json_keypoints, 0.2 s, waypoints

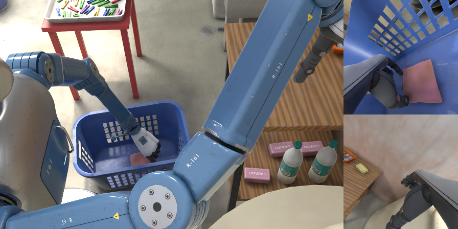R 862 24 1228, 0 0 -100, 100 0 0, 136, tips 21 -16 175, 30 148 177, 6 149 178, -18 150 173, -40 147 146. L 332 572 36, 20 17 -96, -62 79 1, 48, tips 16 -19 177, 30 -113 178, 9 -62 96, -14 -59 85, -30 -57 77. Camera 538 -541 1830, -4 62 -79, 100 1 -5
{"right": {"points": [862.3, 23.9, 1347.8, 784.0, 23.7, 1227.9, 940.3, 23.6, 1227.6], "thumb": [21.2, -15.5, 175.3], "index": [29.9, 148.5, 177.0], "middle": [5.6, 149.2, 177.9], "ring": [-17.8, 149.7, 172.7], "little": [-39.9, 147.0, 145.9]}, "left": {"points": [308.0, 551.9, 151.8, 310.9, 599.1, 36.4, 352.7, 545.8, 35.6], "thumb": [16.3, -18.7, 176.5], "index": [29.6, -113.0, 177.8], "middle": [9.2, -62.4, 95.9], "ring": [-14.1, -58.9, 84.9], "little": [-30.3, -57.5, 76.9]}}

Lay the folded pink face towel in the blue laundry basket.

{"right": {"points": [862.3, 23.8, 1347.7, 784.0, 23.7, 1227.8, 940.3, 23.6, 1227.6], "index": [30.0, 148.4, 177.0]}, "left": {"points": [307.2, 552.1, 147.7, 309.9, 599.7, 32.4, 352.0, 546.0, 31.5], "thumb": [16.4, -18.6, 176.5], "index": [29.6, -112.8, 177.8], "middle": [9.2, -62.2, 95.3], "ring": [-14.2, -58.9, 84.8], "little": [-29.7, -57.5, 77.0]}}
